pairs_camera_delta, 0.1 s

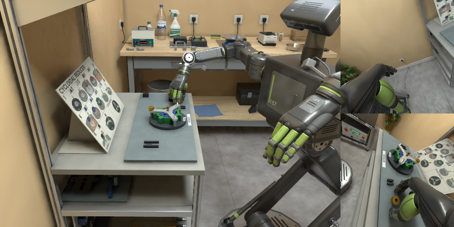R 53 -67 1410, 0 89 46, -49 40 -77, 41, tips 15 18 124, 23 75 125, 6 75 125, -10 40 66, -21 39 60. L 275 85 616, -1 89 46, 94 -15 31, 96, tips 15 12 123, 21 -106 124, 4 -106 125, -13 -107 122, -28 -104 102. Base. Camera 618, 1 -89 -46

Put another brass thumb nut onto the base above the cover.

R: position x=+0 y=-1 z=+0 rotation rx=+0.2 ry=+0.1 rz=-0.2 grip=+1 thumb thumb_x=+0 thumb_y=+0 thumb_z=+0 index index_x=+0 index_y=+0 index_z=-1 middle middle_x=+0 middle_y=+0 middle_z=+1 ring ring_x=+0 ring_y=+0 ring_z=+1 little little_x=+0 little_y=+0 little_z=+1 | L: position x=-1 y=+0 z=+0 | base forward=+0 left=+0 turn_left=+0.0
